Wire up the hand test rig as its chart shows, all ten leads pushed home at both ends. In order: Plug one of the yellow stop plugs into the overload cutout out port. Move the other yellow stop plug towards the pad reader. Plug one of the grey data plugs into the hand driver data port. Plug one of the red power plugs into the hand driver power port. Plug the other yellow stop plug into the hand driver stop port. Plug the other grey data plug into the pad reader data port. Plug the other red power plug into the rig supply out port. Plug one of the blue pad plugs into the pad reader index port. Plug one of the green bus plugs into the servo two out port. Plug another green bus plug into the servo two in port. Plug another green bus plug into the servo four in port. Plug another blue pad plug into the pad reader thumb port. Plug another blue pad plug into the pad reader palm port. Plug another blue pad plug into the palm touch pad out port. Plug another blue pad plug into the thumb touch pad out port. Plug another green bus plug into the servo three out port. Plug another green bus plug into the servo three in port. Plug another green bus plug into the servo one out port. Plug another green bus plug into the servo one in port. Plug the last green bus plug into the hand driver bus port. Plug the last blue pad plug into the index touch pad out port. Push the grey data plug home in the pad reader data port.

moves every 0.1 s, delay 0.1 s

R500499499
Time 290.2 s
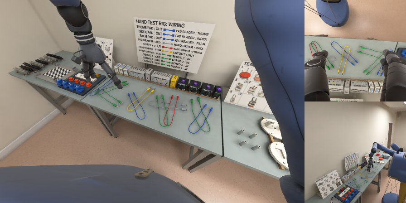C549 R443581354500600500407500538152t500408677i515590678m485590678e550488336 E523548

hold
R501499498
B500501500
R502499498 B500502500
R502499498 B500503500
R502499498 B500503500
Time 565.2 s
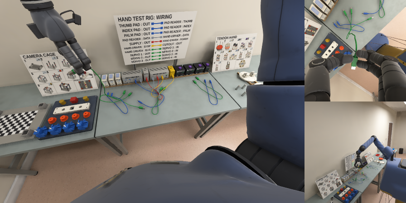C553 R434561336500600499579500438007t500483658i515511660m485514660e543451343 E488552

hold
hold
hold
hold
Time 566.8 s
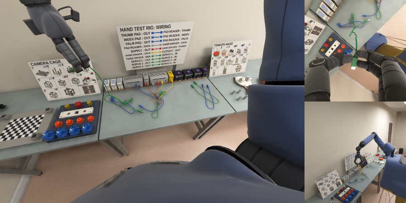C553 R434559336500600500579500438007t500483658i515511660m485514660e544451341 E488552

R499478499e500480501
R499478498e500481501
R499481498e499482502
R499480498e499481501
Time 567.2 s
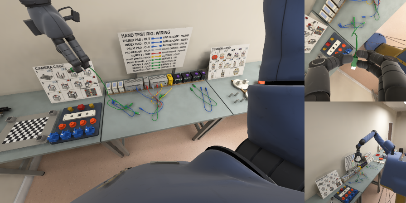C553 R434560336500600499579500438007t500483658i515511660m485514660e544451341 E488552

R499479498e499481501
R499478498e500481501
R499479499e500481501
R499479499e500481501
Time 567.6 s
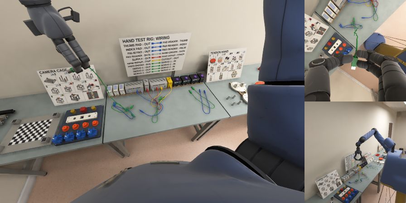C553 R434560336500600499579500438007t500483658i515511660m485514660e543451341 E488552

R499479498e499481502
R499479498e499481502
R499479498e499481501
R499479498e500481501
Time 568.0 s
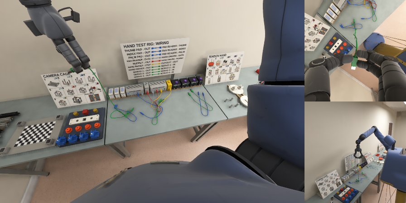C553 R434560336500600499579500438007t500483658i515511660m485514660e543450341 E488552

R499479498e500481501
R499479499e500481501
R499480499e499482502
R499479498e499481502
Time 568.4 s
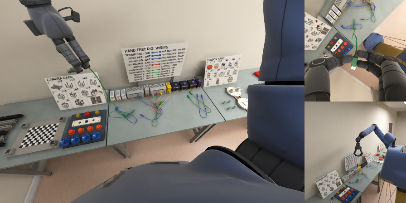C553 R434560336500600499579500438007t500483658i515511660m485514660e543451341 E488552

R499478498e500480501
R499478498e500480500
R499481498e499482502
R499485498e498484504
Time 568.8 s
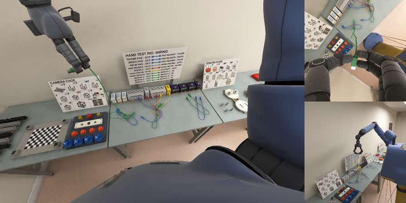C553 R434560336500600499579500438007t500483658i515511660m485514660e543451341 E488552

R499490499e498489504
R499495499
hold
hold
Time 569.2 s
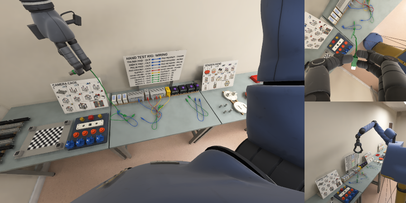C553 R434562336500600499579500438007t500483658i515511660m485514660e543451342 E488552

hold
hold
hold
hold
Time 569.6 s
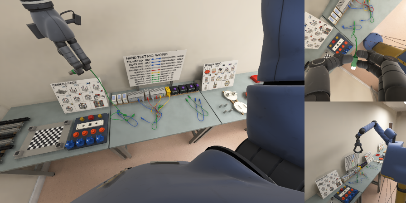C553 R434562336500600499579500438007t500483658i515511660m485514660e543451342 E488552

hold
hold
hold
hold
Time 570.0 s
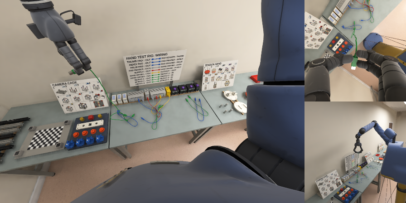C553 R434562336500600499579500438007t500483658i515511660m485514660e543451342 E488552

hold
hold
R499499499500502500500
R500500500500503500500
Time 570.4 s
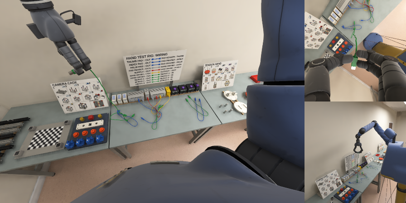C553 R434562336500600499578500438007t500483658i515511660m485514660e543451342 E488552

R501502501500505500500
R502503502501507500500
R503504504501510499500
R503505505500512499500
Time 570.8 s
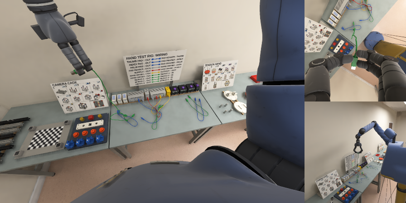C553 R435563337500600500573500431007t500483658i515511660m485514660e544452343 E488552

R504506506500514500500
R505507507500515500500
R505507507500515500500
R504507507501516500500
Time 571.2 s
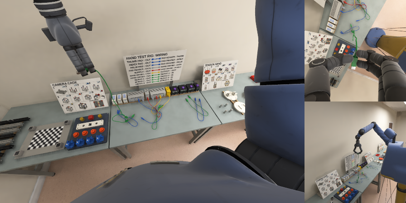C553 R437566341500600499556500417007t500483658i515511660m485514660e546456347 E488552

R504507507501516499500e503506507
R504508507501515499500
R504508506500515500500
R504509505500515500500
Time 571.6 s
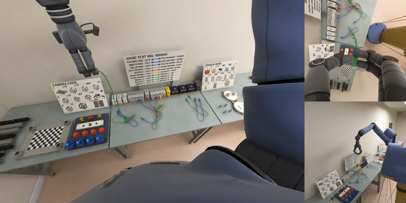C553 R440571345500600500532500405007t500483658i515511660m485514660e548460352 E488552

R504509506501515500500
R504510505501515500500
R504511504500515500500e503510508
R503511504500515500500
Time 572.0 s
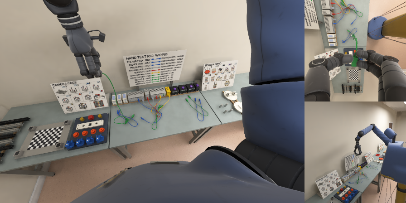C553 R442575348500600500512500401007t500483658i515511660m485514660e549464355 E488552

R503511504500516500500
R503511504500516500500
R503511504500515499500
R502511504500514499500
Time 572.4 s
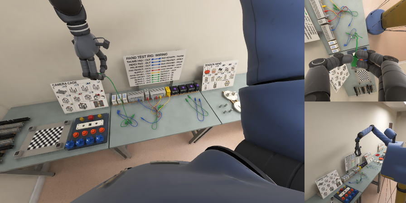C553 R443580350500600500487500401007t500483658i515511660m485514660e550468358 E488552

R502510503501514500500
R502509503501513500500
R502507502500511500500e503507505
R502505501500508500500
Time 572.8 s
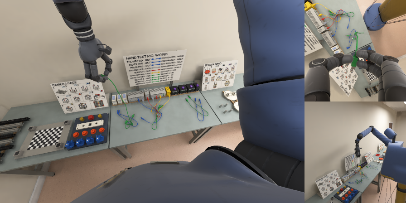C553 R445585352500600500467500405007t500483658i515511660m485514660e550472362 E488552

R501502500500505500500
R499501499500503500500
R499500499
hold
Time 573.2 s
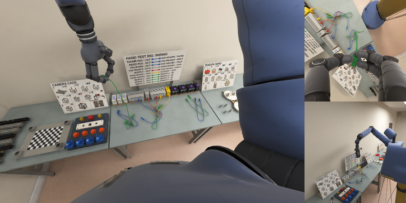C553 R445587353500600500461500408007t500483658i515511660m485514660e551474363 E488552

hold
hold
hold
R498498499500501500500
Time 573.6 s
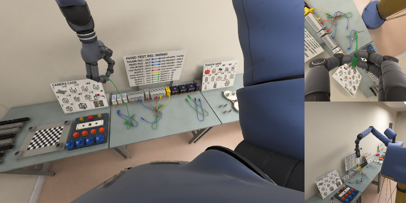C553 R446587353500600500461500408007t500483658i515511660m485514660e551474363 E488552

R498496499500502500500
R499493499500503500500e501494496
R500489499500504500500e502487491
R500486498500506500500e503482487
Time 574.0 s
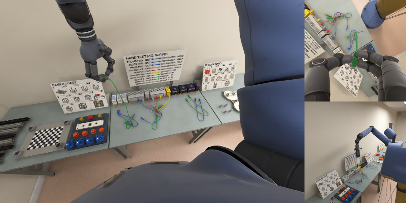C553 R445585353500600500457500410007t500483658i515511660m485514660e551472361 E488552

R501483499501508500500
R501480499500508500500
R500479500500509500500
R501480501500509500500
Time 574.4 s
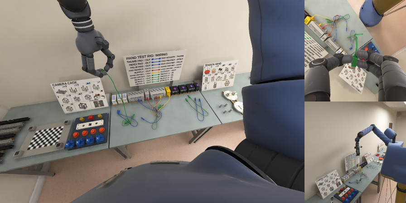C553 R446577354500600500447500415007t500483658i515511660m485514660e553466357 E488552

R501480500500509500500e504491493
R500479499500509500500e503483486
R500479498500509499500e502478481
R501479498500509499500
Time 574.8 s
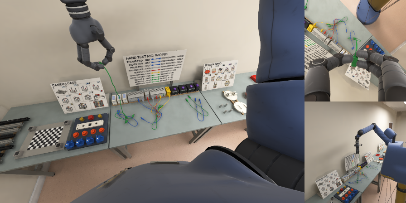C553 R447569354500600500436500423006t500483658i515511660m485514660e555461353 E488552

R500478498500509500500e504490491
R501479499500510500500
R501479500500510500500
R501479500500509500500e503487486
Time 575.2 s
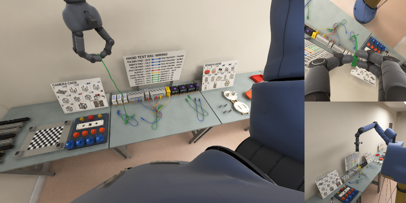C553 R448560355500600500425500434006t500483658i515511660m485514660e557455348 E488552

R500478499500509500500e502480478
R500478498500509500500
R500479498500509500500
R500479500500509500500
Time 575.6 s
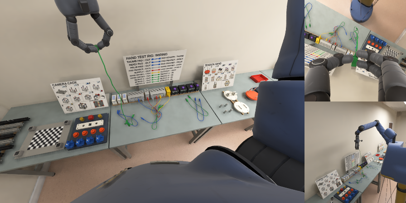C553 R448550355499600500417500445006t500483658i515511660m485514660e559448341 E488552

R501479501500509499500e500491490
R501481499500508499500e499485483
R499482498500508500500e499483479
R499485497500507500500
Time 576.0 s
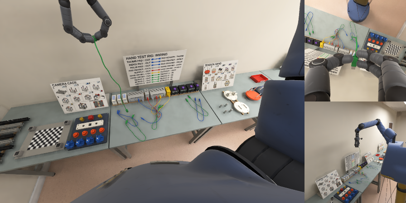C553 R449542355500600500410500456006t500483658i515511660m485514660e559444335 E488552

R500488498500505500500
R500492499500503500500
R500495500
hold
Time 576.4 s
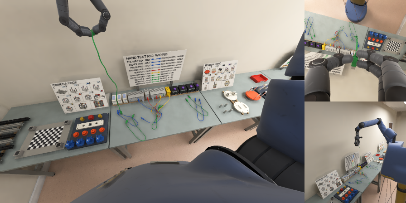C553 R450538356499600500407499463006t500483658i515511660m485514660e560441331 E488552

hold
hold
hold
hold
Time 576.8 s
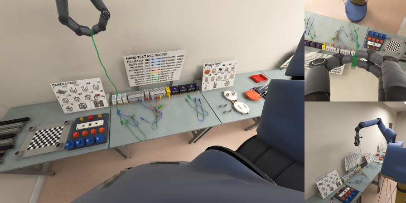C553 R450538356500600500407500463006t500483658i515511660m485514660e560440331 E488552

hold
hold
hold
hold
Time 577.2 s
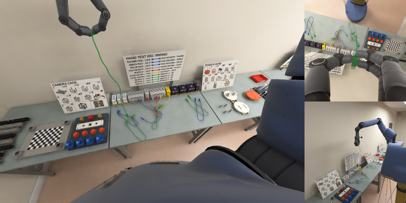C553 R450538356500600500407500463006t500483658i515511660m485514660e560440331 E488552

hold
hold
hold
hold
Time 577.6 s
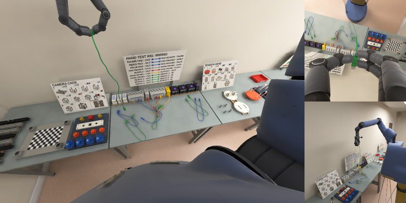C553 R450538356500600500407500463006t500483658i515511660m485514660e560440331 E488552

hold
hold
hold
hold
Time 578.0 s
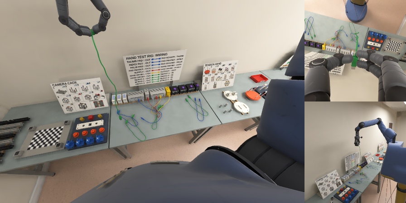C553 R450538356500600500407500463006t500483658i515511660m485514660e560440331 E488552

hold
hold
hold
hold
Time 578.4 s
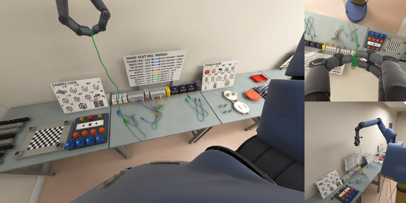C553 R450538356500600500407500463006t500483658i515511660m485514660e560440331 E488552

hold
hold
hold
hold
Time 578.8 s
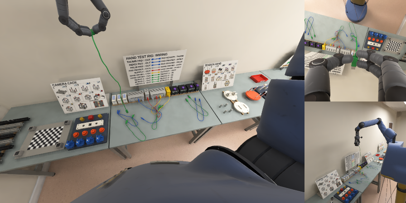C553 R450538356500600500407500463006t500483658i515511660m485514660e560440331 E488552

hold
hold
hold
hold
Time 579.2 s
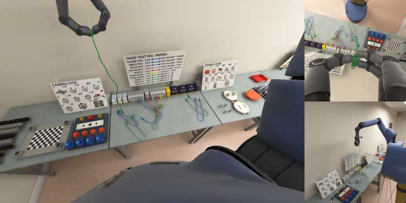C553 R450538356500600500407500463006t500483658i515511660m485514660e560440331 E488552

hold
hold
hold
hold
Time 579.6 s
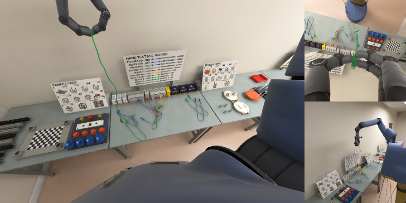C553 R450538356500600500407500463006t500483658i515511660m485514660e560440331 E488552

hold
hold
hold
hold
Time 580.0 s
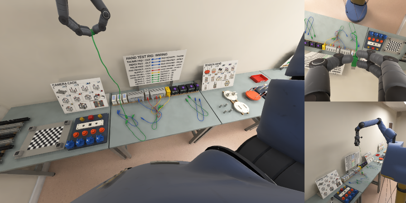C553 R450538356500600500407500463006t500483658i515511660m485514660e560440331 E488552

hold
hold
hold
hold
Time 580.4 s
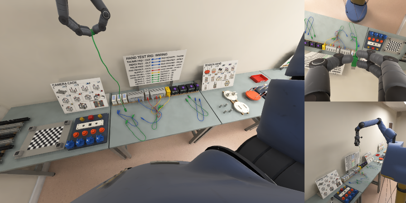C553 R450538356500600500407500463006t500483658i515511660m485514660e560440331 E488552

hold
hold
hold
hold
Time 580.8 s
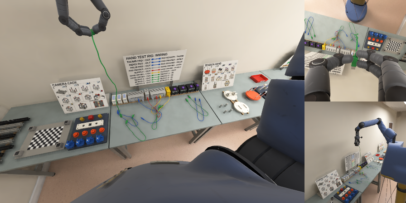C553 R450538356500600500407500463006t500483658i515511660m485514660e560440331 E488552

hold
hold
hold
hold
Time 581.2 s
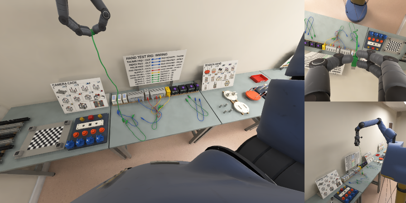C553 R450538356500600500407500463006t500483658i515511660m485514660e560440331 E488552

hold
hold
hold
hold
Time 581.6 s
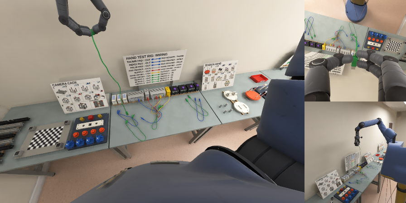C553 R450538356500600500407500463006t500483658i515511660m485514660e560440331 E488552

hold
hold
hold
hold
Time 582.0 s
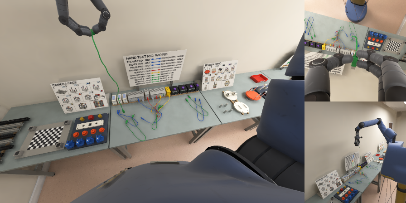C553 R450538356500600500407500463006t500483658i515511660m485514660e560440331 E488552

hold
hold
hold
hold
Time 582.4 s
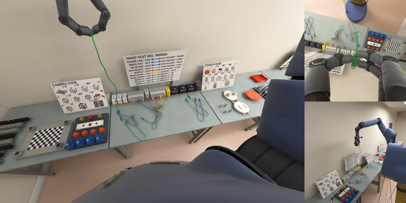C553 R450538356500600500407500463006t500483658i515511660m485514660e560440331 E488552

hold
hold
hold
hold
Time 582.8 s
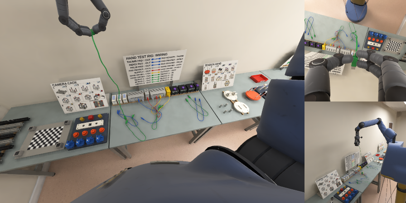C553 R450538356500600500407500463006t500483658i515511660m485514660e560440331 E488552

hold
hold
hold
hold
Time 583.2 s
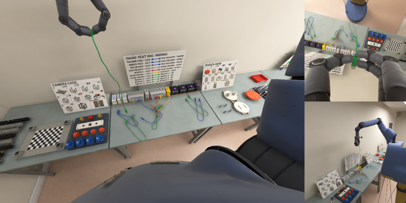C553 R450538356500600500407500463006t500483658i515511660m485514660e560440331 E488552

hold
hold
hold
hold
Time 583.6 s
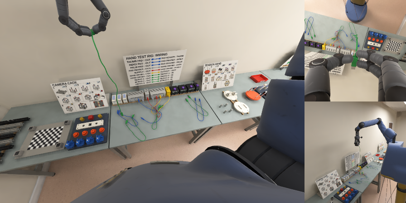C553 R450538356500600500407500463006t500483658i515511660m485514660e560440331 E488552

hold
hold
hold
hold
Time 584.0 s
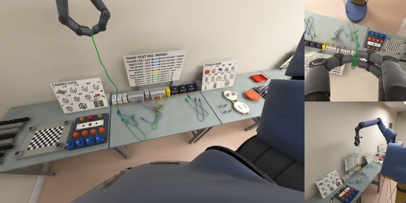C553 R450538356500600500407500463006t500483658i515511660m485514660e560440331 E488552

hold
hold
hold
hold
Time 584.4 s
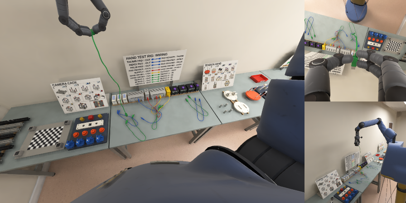C553 R450538356500600500407500463006t500483658i515511660m485514660e560440331 E488552

hold
hold
hold
hold
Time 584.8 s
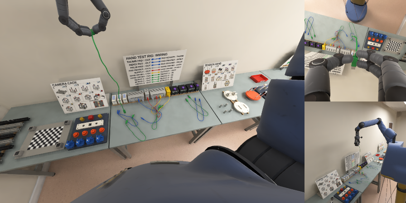C553 R450538356500600500407500463006t500483658i515511660m485514660e560440331 E488552

hold
hold
hold
hold
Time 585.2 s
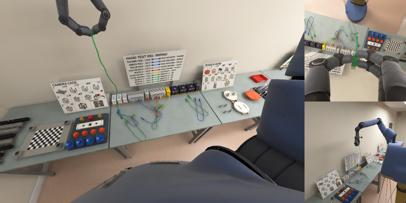C553 R450538356500600500407500463006t500483658i515511660m485514660e560440331 E488552

hold
hold
hold
hold
